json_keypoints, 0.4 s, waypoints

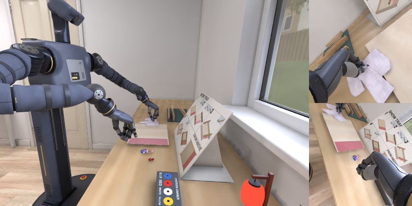R 458 -176 112, 0 0 -100, 65 76 0, 0, tips 15 46 122, 21 52 126, 6 49 125, -12 51 122, -28 87 110. L 471 305 30, 0 0 -100, -98 -18 0, 0, tips 14 -40 125, 22 -53 126, 3 -52 125, -13 -47 122, -27 -49 109. Base. Camera 727 -731 408, -23 94 -24, 97 24 2
{"right": {"points": [458.3, -176.0, 231.7, 451.8, -183.6, 111.7, 464.7, -168.4, 111.7], "thumb": [14.6, 46.3, 122.3], "index": [20.7, 51.6, 125.8], "middle": [5.8, 49.2, 124.8], "ring": [-12.1, 50.9, 121.8], "little": [-27.6, 86.9, 109.9]}, "left": {"points": [471.0, 305.2, 149.9, 461.0, 303.6, 29.9, 480.7, 307.2, 29.9], "thumb": [14.2, -39.5, 124.9], "index": [22.2, -52.8, 126.4], "middle": [3.4, -51.6, 125.4], "ring": [-12.6, -47.3, 122.1], "little": [-27.1, -49.0, 109.4]}, "base": [0.0, 0.0, 0.000]}

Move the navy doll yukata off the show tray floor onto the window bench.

{"right": {"points": [458.4, -176.1, 231.7, 451.8, -184.0, 111.7, 465.0, -168.4, 111.7], "thumb": [19.6, 74.2, 105.5], "index": [19.1, 31.0, 116.4], "middle": [5.2, 41.0, 120.3], "ring": [-12.2, 51.6, 121.8], "little": [-27.6, 88.2, 109.8]}, "left": {"points": [461.8, 362.6, 144.7, 451.8, 361.1, 24.7, 471.5, 364.7, 24.7], "thumb": [19.6, -77.7, 104.3], "index": [18.7, -29.0, 115.3], "middle": [4.7, -41.1, 119.8], "ring": [-12.5, -47.2, 122.1], "little": [-27.1, -48.9, 109.4]}, "base": [-0.1, 0.0, 0.000]}
